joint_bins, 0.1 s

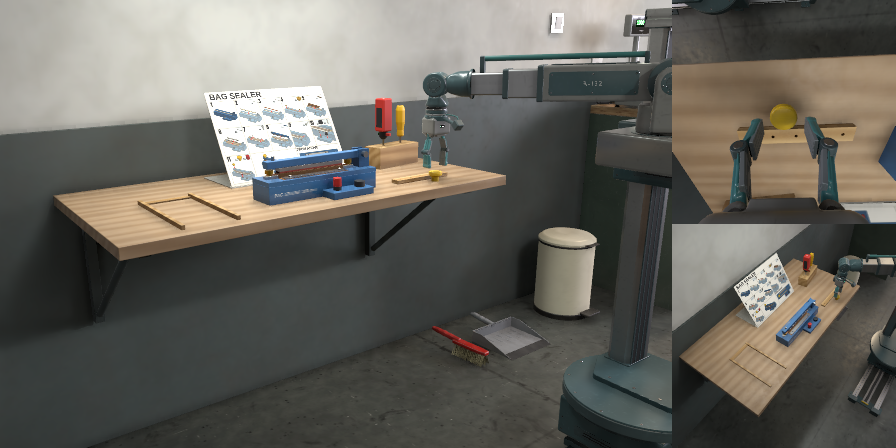R joints 59 89 71 71 0 -89 31, 360 -515 877, 0 1 -100, 100 -1 0, 53. Torso joints 630. Base. Camera 1687 866 1227, -55 -79 -27, -82 58 -1

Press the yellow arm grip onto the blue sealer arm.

128 126 128 128 128 130 128 140 128 128 128 128
